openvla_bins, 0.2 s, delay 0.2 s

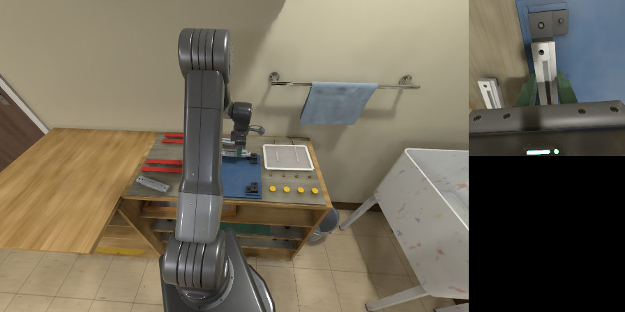R 24 -20 907, -4 69 72, -6 72 -69, 30. Base. Camera 1486, 0 -69 -72

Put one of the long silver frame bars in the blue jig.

130 131 131 128 127 129 1 128 128 128
